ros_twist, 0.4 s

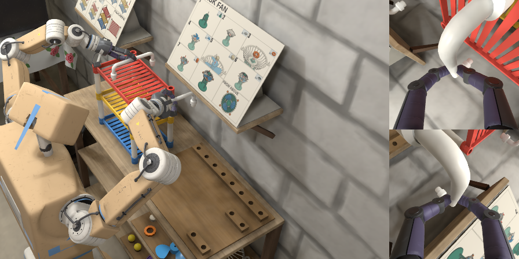R 505 7 424, 76 47 -45, -1 71 71, 7, tips 0 -11 145, 0 12 146. L 505 314 422, 77 -44 -45, -1 70 -71, 7, tips 0 11 145, 0 -13 146. Base. Camera -222 -1119 1528, 43 59 -68, 83 -56 4

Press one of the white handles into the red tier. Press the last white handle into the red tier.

right_twist: {linear: {x: 0.000, y: 0.001, z: 0.000}, angular: {x: 0.00, y: 0.00, z: 0.00}}
right_gripper: {position: 0.000}
right_thumb: {thumb_x: 0.000, thumb_y: 0.000, thumb_z: 0.000}
right_index: {index_x: 0.000, index_y: 0.000, index_z: 0.000}
left_twist: {linear: {x: 0.000, y: 0.001, z: 0.000}, angular: {x: 0.00, y: 0.00, z: 0.00}}
left_gripper: {position: 0.000}
left_thumb: {thumb_x: 0.000, thumb_y: 0.000, thumb_z: 0.000}
left_index: {index_x: 0.000, index_y: 0.000, index_z: 0.000}
cmd_vel: {linear: {x: -0.004, y: 0.249}, angular: {z: 0.021}}
